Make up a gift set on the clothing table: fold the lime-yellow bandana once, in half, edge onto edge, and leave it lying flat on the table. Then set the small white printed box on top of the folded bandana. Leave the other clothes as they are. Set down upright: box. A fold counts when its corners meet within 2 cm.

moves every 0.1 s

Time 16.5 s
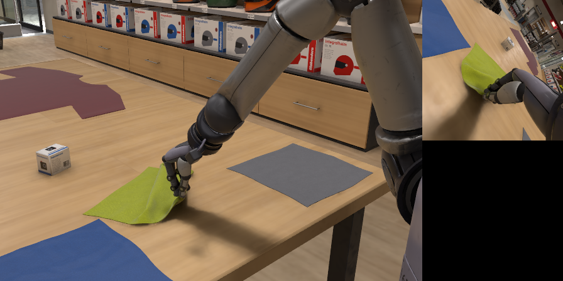C522 R484607446500600500420500560000t512533606i517542606m504541606r490538602e546509405

hold
R494493500500497500500e516497532
R486485502500493500500e531500561
R475476504500487500500
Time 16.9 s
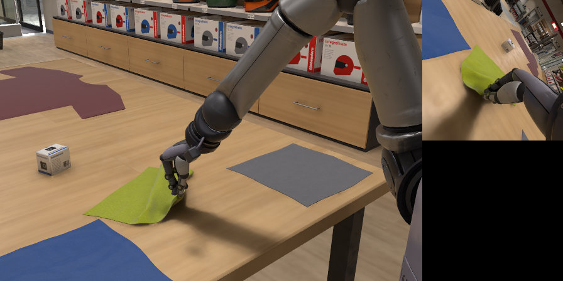C522 R483606446500600500418500557000t512533606i517542606m504541606r490538602e550509413

R467472506500484500500
R459474505500481500500
R453480505500480500500
R450492503500479500500
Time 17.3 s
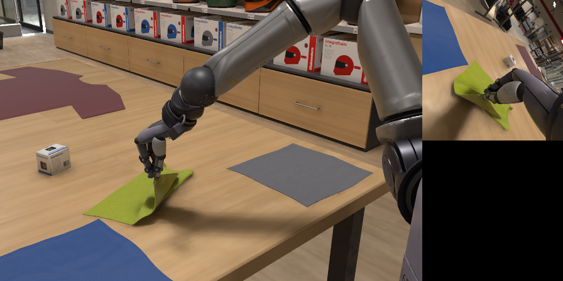C522 R470598448500600500408500540000t512533606i517542606m504541606r490538602e557517438

R449504502500479501500e471540532
R450515499500480501500
R452522496500480501500
R457528494500480501500
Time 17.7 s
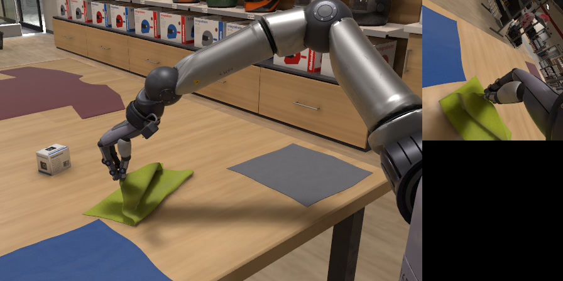C522 R453601448501600500401501517000t512533606i517542606m504541606r490538602e546531447

R462532494500481501500
R469531494500486501500
R476528494501491501500e477535503
R483521494e485527502
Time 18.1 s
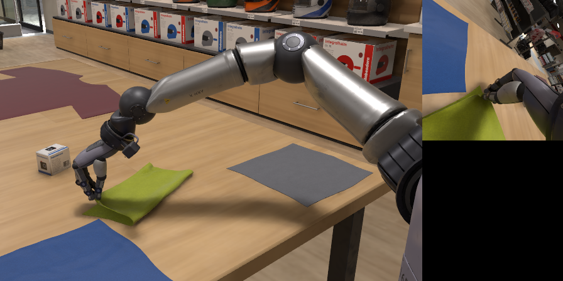C522 R442611446501600500400501499000t512533606i517542605m504541606r490538602e536544449

R490515496e491518501
R495508498
hold
hold
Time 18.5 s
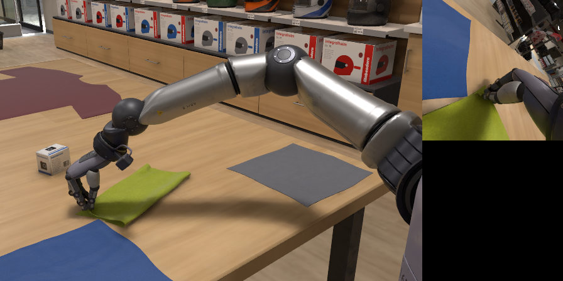C522 R439615445500600500400500498000t512533606i517542605m504541606r490538602e533549449

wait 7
Rt502513495i500493497m500497498r500502500
R501499499t501504497i501501499m500504499r499507500
Rt501493499i501510500m500512500r499515500
Rt500489499i500513500m500515500r499517500
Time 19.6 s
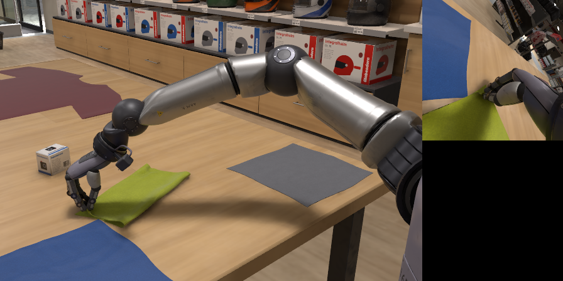C522 R439615445500600500400500498000t512532604i518545605m503546605r489545602e533549449

Rt500488500i499514500r500512500
Rt500493500i500508500r501507500
Ri500503500
hold
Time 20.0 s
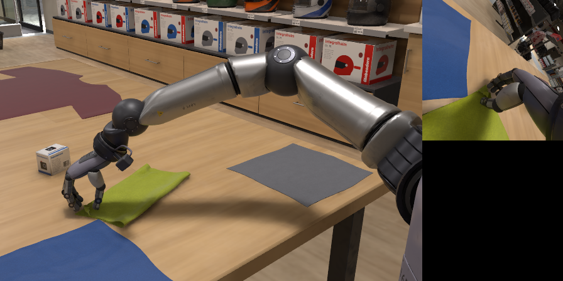C522 R439615445500600500400500498023t512521604i518558605m503557605r490558602e533549449

R501499499
R502500500
R503501501
R503501504e503506506
R500501504e502510506
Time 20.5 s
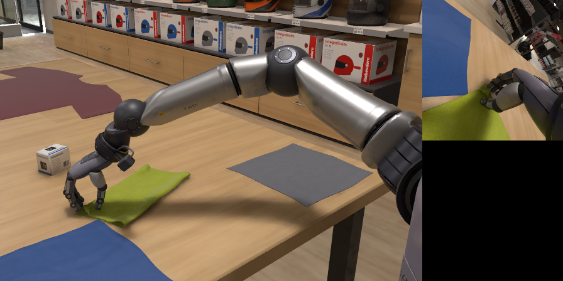C522 R439616446500600500400500498023t512521604i518557605m503557605r490558602e534549450

R495501501e497512503
R489501497e493514499
R483500493e487517495
R481499492e484521494
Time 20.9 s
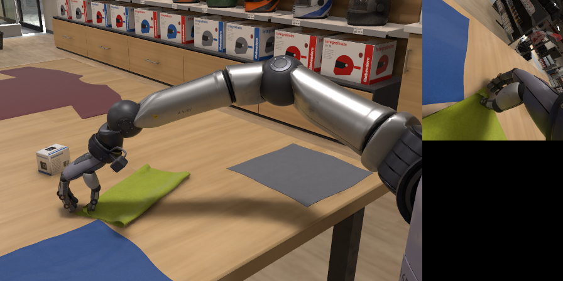C522 R435616445500600500400500498023t512521604i518557605m503557605r490558602e532554450

R481499492e486524494
R485498494e489523496
R490495495e493518498
R495487497e497510500
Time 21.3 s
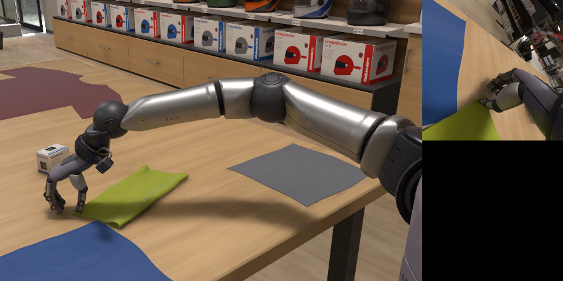C522 R430615444500600500400500498024t512521604i518557605m503557605r490558602e528561448

R498477498e500501500
R500473499e502499501
R500480499e501498500
hold
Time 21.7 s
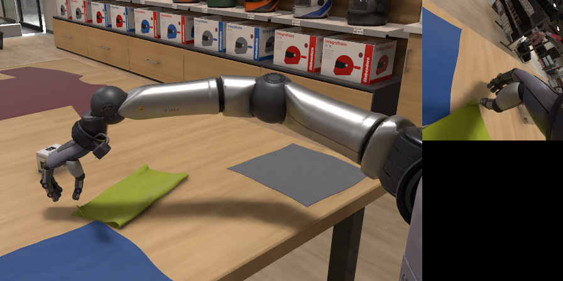C522 R430608443500600500400500498024t512521604i518557605m503557605r490558602e528562449

hold
R501498499
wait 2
R503500502500501502500
R507502507500502505500
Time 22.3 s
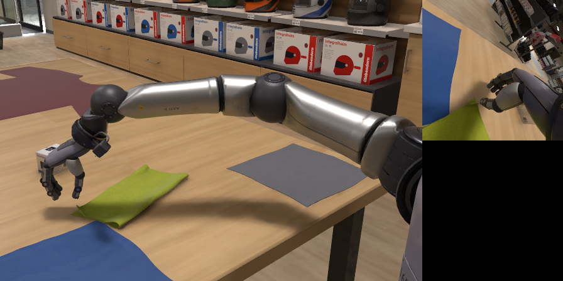C522 R430608444500600500400500498024t512521604i518557605m503557605r490558602e528561449

R510507510500503507500
R512512511500503509500
R510516507500502509500
R506516503
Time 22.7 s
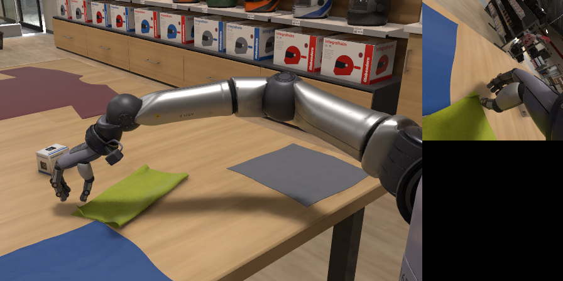C522 R433612447490600500400490501024t512521604i518557605m503557605r490558602e534563455

R503512500500501503500
hold
hold
hold
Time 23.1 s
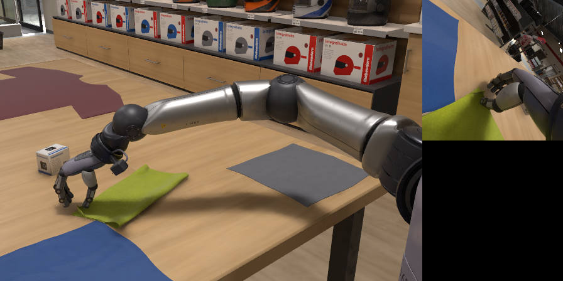C522 R433615448488599501401488502024t512521604i518557605m503557605r490558602e536564456

R500499499
R497499497
R494499495
R493500493
R493500494
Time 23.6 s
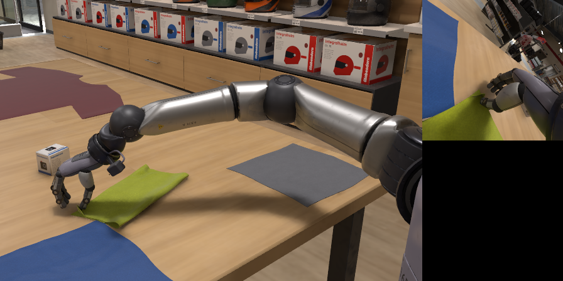C522 R432615447488599500401488502024t512521604i518557605m503557605r490558602e534564454

R495501495
R497501497
R499501498
R500500498
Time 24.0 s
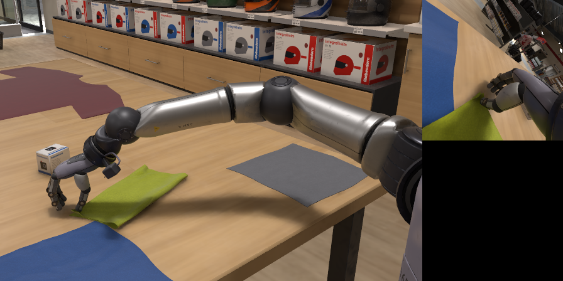C522 R430616445488599500401488502024t512521604i518557605m503557605r490558602e532564453

R499499498
R498498497
R497497496t501501500
R495498495
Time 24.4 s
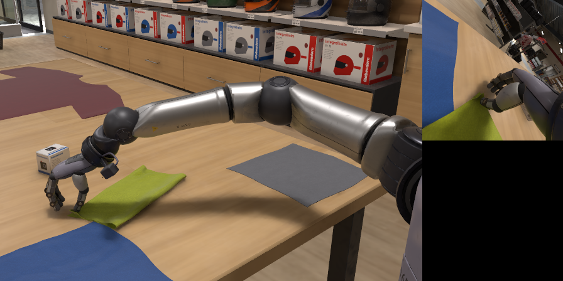C522 R430615445488599500401488502023t513521604i518557605m503557605r490558602e532564453

R494498494
R493498494
R495494495
R496489496t500499500
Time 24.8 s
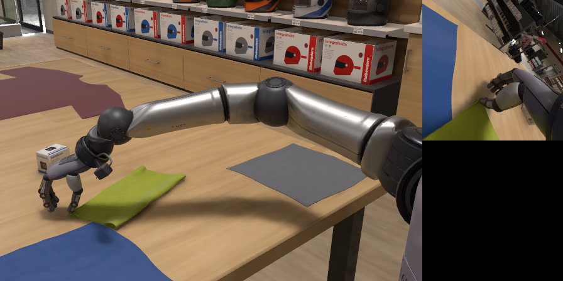C522 R427614443488599500401488502023t513522604i518557605m503557605r490558602e530564451

R498480498
R499475499
R500479499
hold
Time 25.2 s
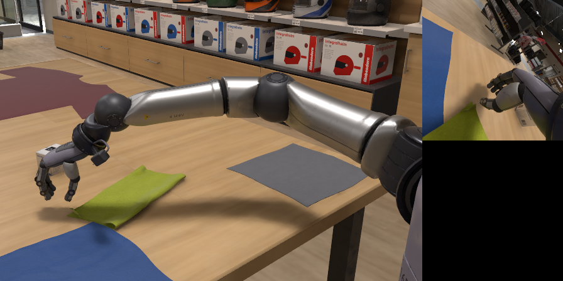C522 R427608443488599500401488502024t513521604i518557605m503557605r490558602e529562450

R501495499
hold
hold
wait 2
R500491503498503502500t500496500i500504500m500504500r500504500
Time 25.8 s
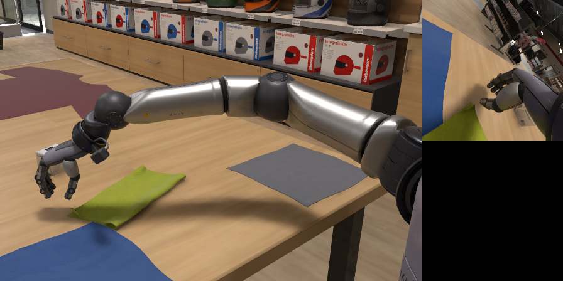C522 R427607443488599500401488502024t513521604i518557605m503557605r490558602e529561450

R499484507496506505500t500487500i500513500m500513500r500511500
R499477510493510508500t500480500i500520500m500518500r500516501
R499476511490513510500t500476500i500524500m500522501r500523500
R499476511489515512500t500479498i500517499m500521499r500522499
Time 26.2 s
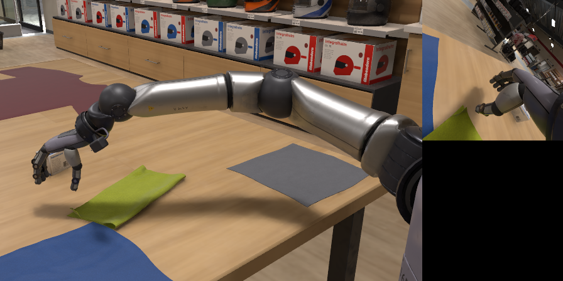C522 R426601446481598495403481513063t513502605i518578606m503576606r490575603e532560452

R499476511488516513500i500510498m500514499r500515499
R499477511489516513500i500504499
R499477513489516513500
R499477513489516512500
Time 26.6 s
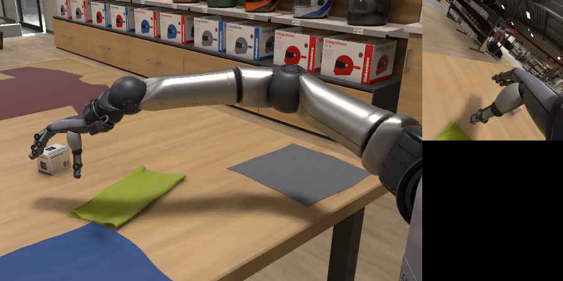C522 R425594450465593487411471534081t513489603i518587605m503589605r489590602e536559455

R499477514488516512500
R499478514488516513500
R498479514488516513500
R498479515488517513500
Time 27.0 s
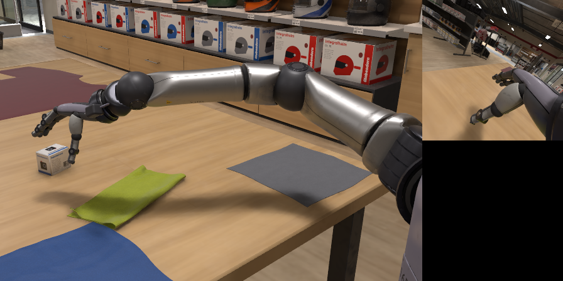C522 R424586455449585483423465554081t513489603i518588605m503590605r489590602e539558457

R497479514489517513500
R497480515489517513500
R497481516489516513500
R497482517488516513500
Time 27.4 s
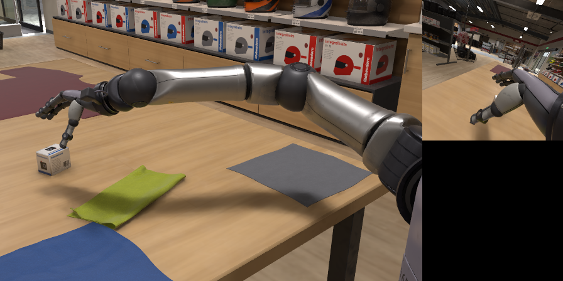C522 R422580460434574484441463572081t513489603i518588605m503590605r489590602e540559458

R497483518488516512500
R497485518488516512500
R496486519489517513500
R496489520489517513500
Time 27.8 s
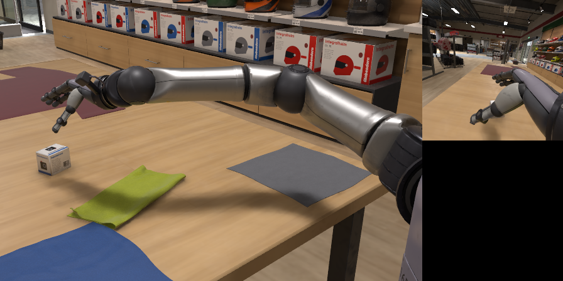C522 R420574467422562488461468586081t513489603i518588605m503590605r489590602e539560457

R495491521489517513500
R494493522488516513500
R494495522489516513500
R494497523489516513500
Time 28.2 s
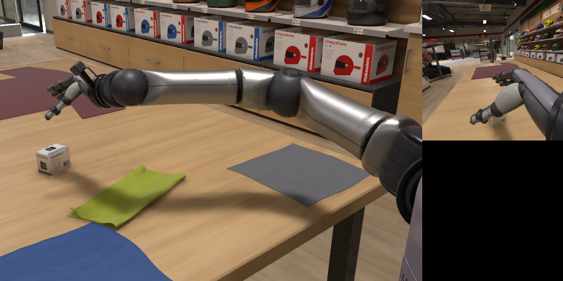C522 R418571474412548496482476595081t513489603i518588605m503590605r489590602e535561455

R495499522489517512500
R494500523488517512500
R494500522489516512500
R494500521490515512500
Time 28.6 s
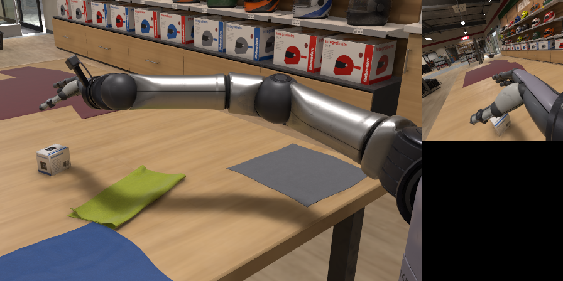C522 R415571483407536508504488599081t513489603i518588605m503590605r489590602e530563451

R495500520491514511500
R496500518492511509500
R496500516495508506500
R498500511
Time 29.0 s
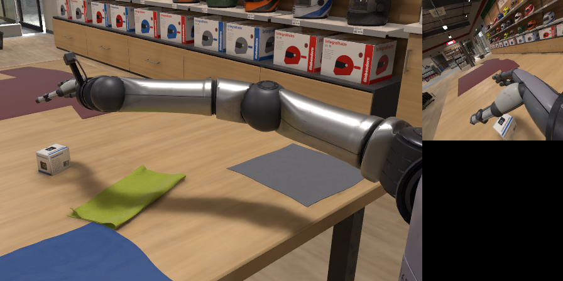C522 R413571490405527517518499598081t513489603i518588605m503590605r489590602e524565445

R499499505499502501500
hold
hold
hold
hold
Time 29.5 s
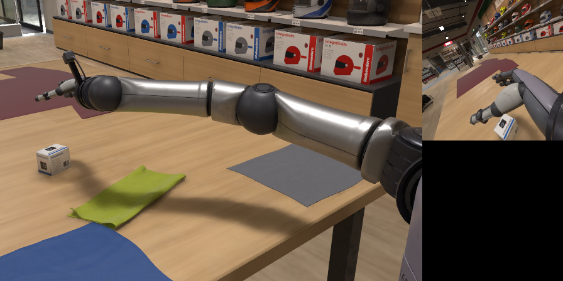C522 R413571491405526519520500598081t513489603i518588605m503590605r489590602e522565443

hold
R501498499
R501497499
hold
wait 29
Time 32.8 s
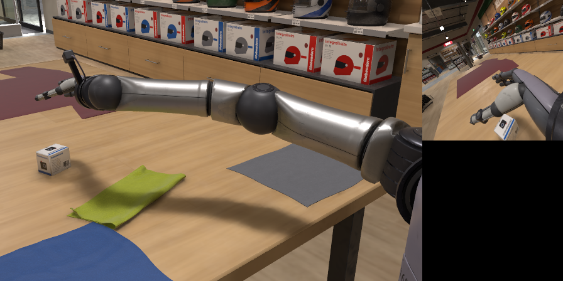C522 R413571491405526519520500598081t513489603i518588605m503590605r489590602e522565443

R501502499e500507501
R501508499e500512500
R501517499e500520500
R501525500e500526500
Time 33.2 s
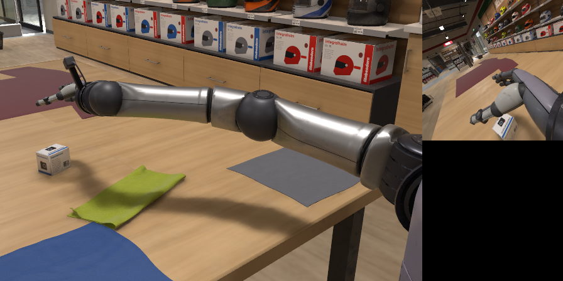C522 R413575491405526519520500598081t513489603i518588605m503590605r489590602e522568443

R501531499e500530501
R501532499e501530501
R501528499e500528500
R501526499e500528500
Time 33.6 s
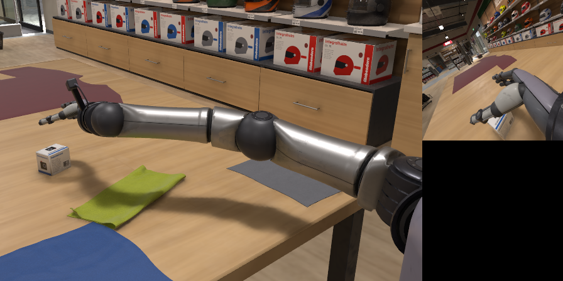C522 R413586492405526519520500598081t513489603i518588605m503590605r489590602e522578444

R501526499e500528500
R501526499e500528500
R501522499e500526500
R501513499e500518499
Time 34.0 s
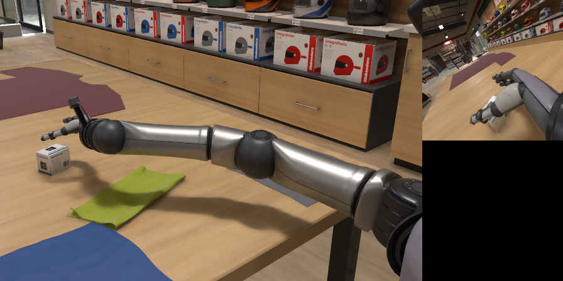C522 R413594491405526519520500598081t513489603i518588605m503590605r489590602e522587444

Re500509499
hold
hold
hold
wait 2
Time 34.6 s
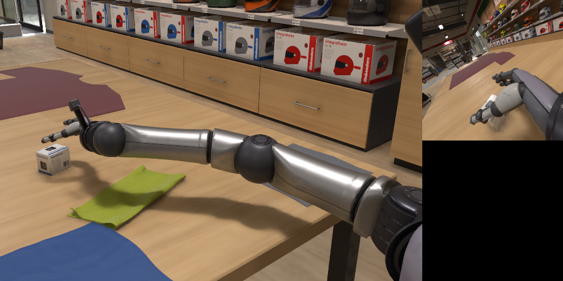C522 R413595491405526519520500598081t513489603i518588605m503590605r489590602e522589443

hold
R501499499
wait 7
R499505500
R497513500
R495523501
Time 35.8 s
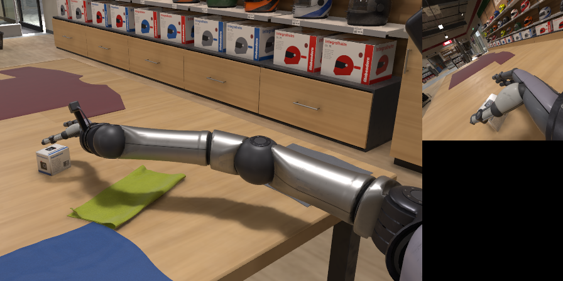C522 R412597492405526519520500598081t513489603i518588605m503590605r489590602e522590443

R494528501
R495529502
R495525501
R497518500
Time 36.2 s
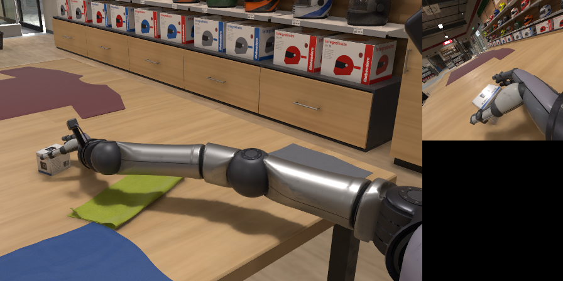C522 R410606492405526519519500598081t513489603i518588605m503590605r489590602e518595439

R498513500
hold
hold
hold
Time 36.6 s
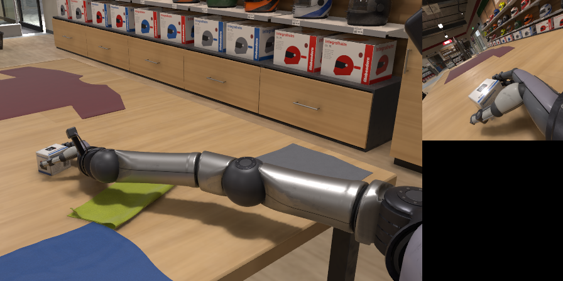C522 R409610493405526519520500598081t513489603i518588605m503590605r489590602e516597436

hold
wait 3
Rt500511502i500495501m500495500r500495500
Ri500495501
Ri500496500m500495500r500496500
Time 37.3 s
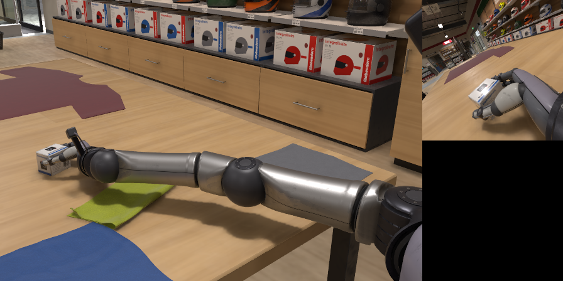C522 R409610493405526519520500598072t513498605i518581607m503585605r490586602e516597436

Rt500506500i500501499m500495500r500496500
Rt500504500m500495500r500496500
R501499499t500499500m500495500r500496500
Ri500507498m500495500r500496500
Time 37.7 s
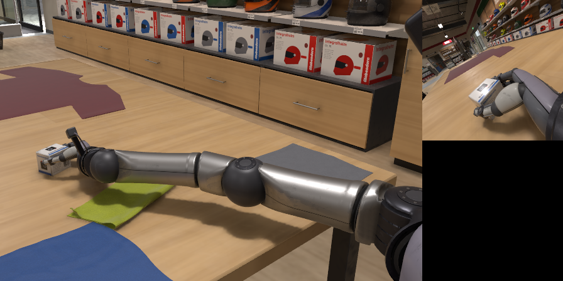C522 R409610493405526519520500598067t513500605i518580607m503579605r490581602e516597436

Rm500495500r500496500
Rm500495500r500495500
Ri500504499m500495500r500495500
Rm500499500r500499500
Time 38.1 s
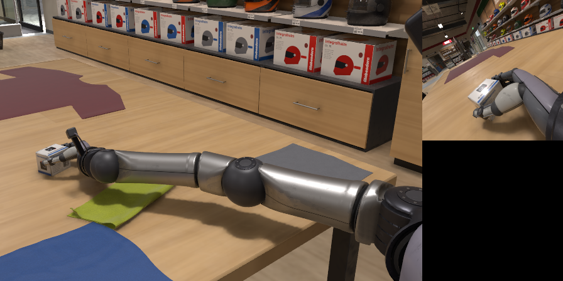C522 R409610493405526519520500598069t513499605i518585606m503575605r490575602e516597436

Rt500507501i500499500m500499500
Rt500514501i500494502m500497500
Rt500519500i500491502m500495500
R501497499t500515500m500493500
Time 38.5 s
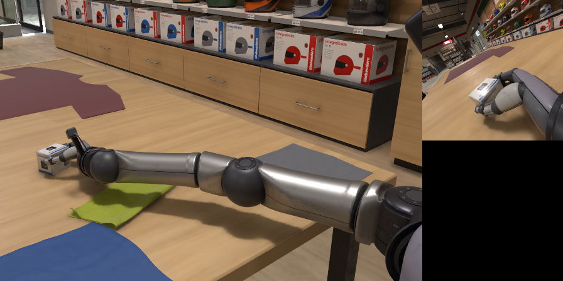C522 R409610493405526519520500598059t513506605i518580607m503577606r490577602e516597436

R501493499i500495501m500489499r500499500
R503489498i500494500m500487498r500498500
R504484497t500511499
R507481496t500512499r500498500
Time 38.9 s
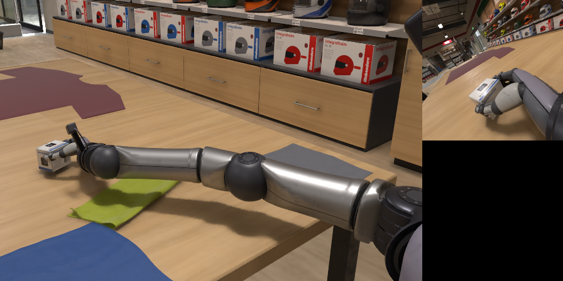C522 R410607492405526519520500598059t513506605i517578607m503576605r490576602e518596438

R510480494i500497501m501490499
R510483493
Rt500515499i500495501m501488499r500497500
R504494497
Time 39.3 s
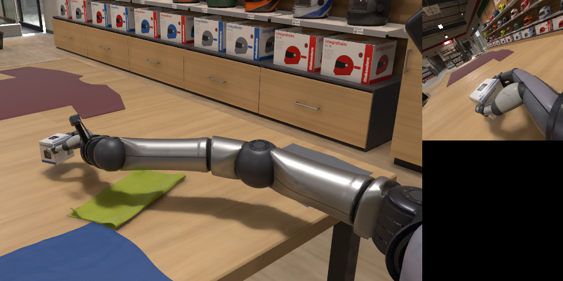C522 R413602491405526519520500598058t513506605i517578607m503576605r490575602e522592444

hold
hold
hold
R509495494
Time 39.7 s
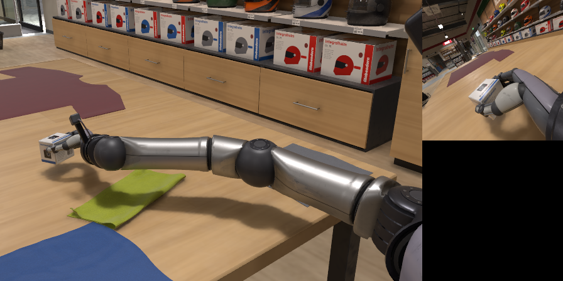C522 R413602491405526519520500598058t513506605i517578607m503575606r489575602e523592444

R518490488
R530486480501499501500e534494533
R539485474e541496535
R545488470e543498533
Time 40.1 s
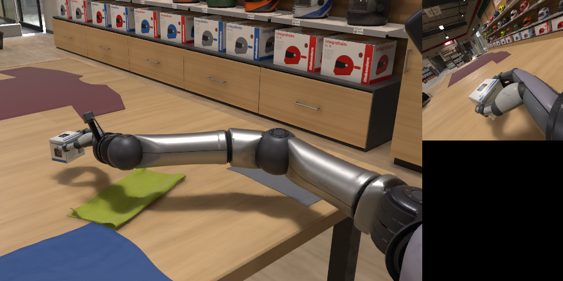C522 R422598484405526519519500598058t513506605i517578607m503575606r489575602e532590453

R549490467e544500529
R550494466
R551497466501500501500
R551500466
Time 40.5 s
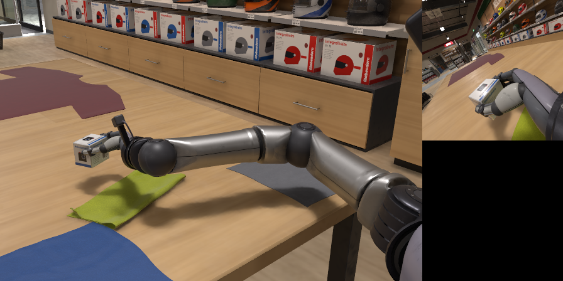C522 R439597474405525519519499598058t513506605i517578607m503575606r489575602e546590462

R550503466
R548508468
R544514470
R535521476
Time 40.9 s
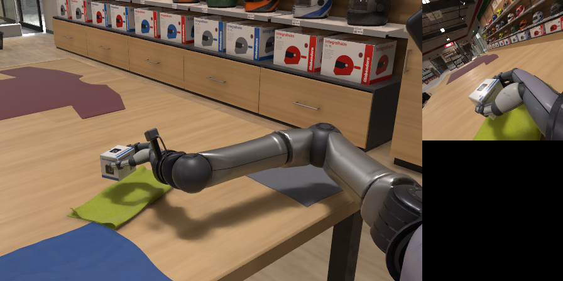C522 R455600464405524519519499598058t513506605i517578607m503575606r489575602e556592466

R525526483
R514524490
R506520495
R502513498
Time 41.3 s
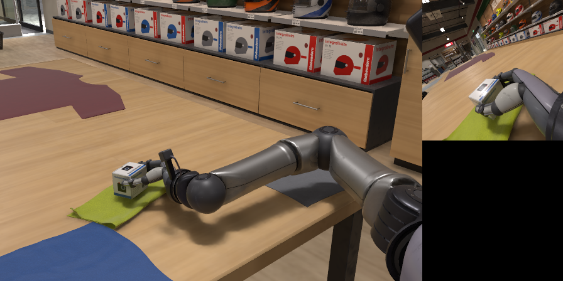C522 R460607461405524519519499598058t513506605i517578607m503575606r489575602e560594467

R501508499
hold
hold
R500499499
Rt499515499
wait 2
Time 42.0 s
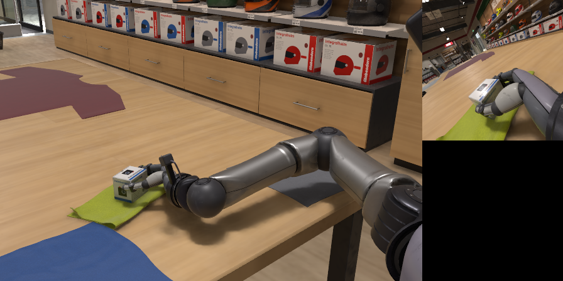C522 R460609461405525519519499598058t513506605i517578607m503575606r489575602e559594467

Rt499507500i500498500m500494499r500499500
R500500499t501500500i500501500m500499500r500499500
Rt500499500i500502500m500502500r500502500
Rt500498500i500503500m500503500r500503500
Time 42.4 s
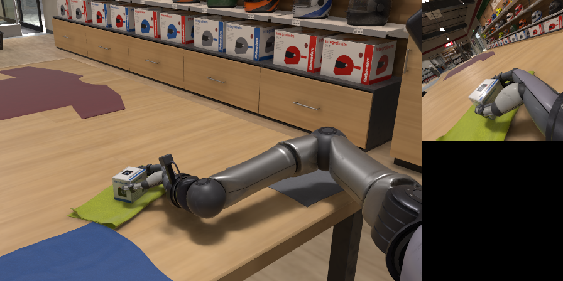C522 R460609460405524519519499598062t513504605i517580607m503577606r489575602e559594467

Rt500497500i500503499m500504500r500505500
Rt500490500i500504499m500509500r500511500
Rt500488500i500506499m500509500r500511500
Ri500507498
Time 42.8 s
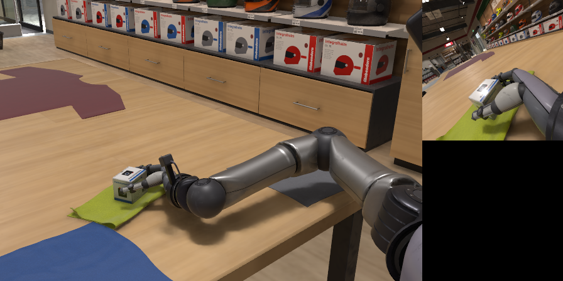C522 R460609460405524519519499598079t513493604i517584606m503586606r489587602e559594467

Ri500506498
hold
Ri500501500
Ri500501500
hold
R500498499
R501494499
